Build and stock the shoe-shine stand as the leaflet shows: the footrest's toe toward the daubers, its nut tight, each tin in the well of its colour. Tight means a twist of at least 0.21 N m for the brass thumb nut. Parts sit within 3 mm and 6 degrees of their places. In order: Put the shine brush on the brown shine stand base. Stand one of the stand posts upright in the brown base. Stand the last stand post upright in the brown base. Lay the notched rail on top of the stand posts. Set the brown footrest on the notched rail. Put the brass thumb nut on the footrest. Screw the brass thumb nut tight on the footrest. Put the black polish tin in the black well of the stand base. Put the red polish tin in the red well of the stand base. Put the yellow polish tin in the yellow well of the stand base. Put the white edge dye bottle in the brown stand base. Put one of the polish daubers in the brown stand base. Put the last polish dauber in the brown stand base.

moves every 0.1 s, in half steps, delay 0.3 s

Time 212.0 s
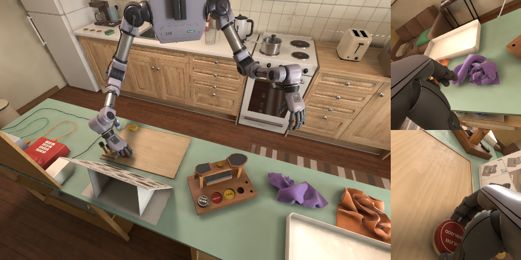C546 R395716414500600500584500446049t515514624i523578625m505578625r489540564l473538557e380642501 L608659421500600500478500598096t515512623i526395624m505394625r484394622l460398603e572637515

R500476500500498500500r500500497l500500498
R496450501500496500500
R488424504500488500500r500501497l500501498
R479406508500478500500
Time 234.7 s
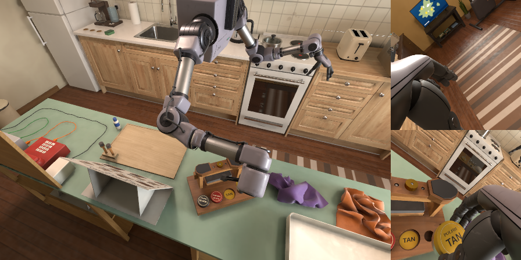C546 R544669341500600500538500593049t515512624i523575626m505576625r488543556l472540551e478615370 L693659523500600500410500545096t515512623i526395624m505394625r484394622l460398603e598637554

R484588526500502500500
R481592528
R484584526
R488574524
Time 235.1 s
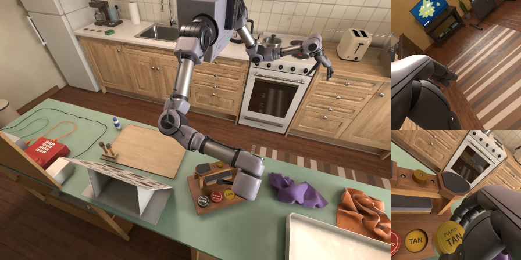C546 R541685346500600501538499592049t515512624i523575626m505576625r488543556l472540551e478623375 L693659523500600500410500545096t515512623i526395624m505394625r484394622l460398603e598637554

R490564520
R489554515501500502500
R493544510
R498532504
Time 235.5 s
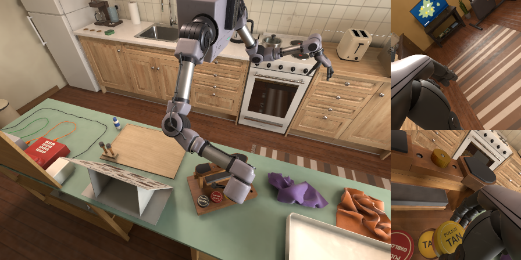C546 R538701351500600501539499592049t515512624i523575626m505576625r488543556l472540551e479630382 L693659523500600500410500545096t515512623i526395624m505394625r484394622l460398603e598637554

R501518502
hold
R500500500
hold
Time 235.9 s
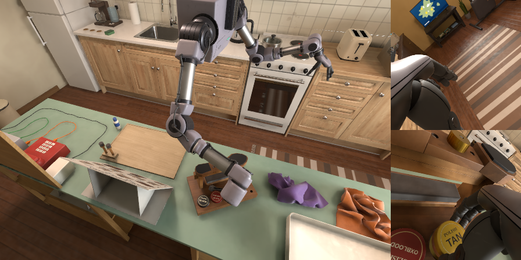C546 R537708352500600501539499592049t515512624i523575626m505576625r488543556l472540551e482633385 L693659523500600500410500545096t515512623i526395624m505394625r484394622l460398603e598637554

hold
hold
R499498498
R497498500
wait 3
